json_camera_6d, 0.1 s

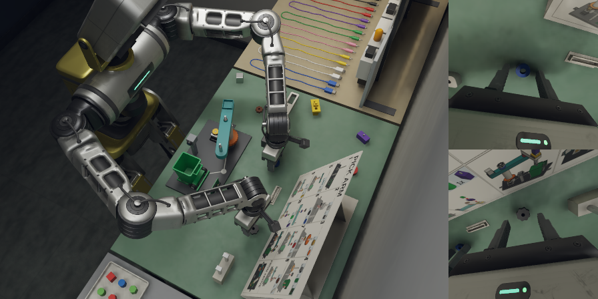R 84 215 1246, 7 53 85, -60 70 -39, 57. L 166 36 1393, 7 52 85, -47 77 -43, 56. Base. Camera 1231, -7 -53 -85
{"right": {"position": [0.084, 0.215, 1.246], "rotation": [0.800, 0.478, -0.363, -0.596, 0.702, -0.389], "gripper": 0.057}, "left": {"position": [0.166, 0.036, 1.393], "rotation": [0.878, 0.372, -0.301, -0.473, 0.767, -0.434], "gripper": 0.056}, "base": [0.000, 0.000, 0.000]}

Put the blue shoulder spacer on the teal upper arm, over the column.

{"right": {"position": [0.084, 0.215, 1.246], "rotation": [0.800, 0.478, -0.363, -0.596, 0.702, -0.389], "gripper": 0.057}, "left": {"position": [0.166, 0.039, 1.397], "rotation": [0.879, 0.370, -0.301, -0.472, 0.767, -0.434], "gripper": 0.056}, "base": [0.000, 0.000, 0.000]}
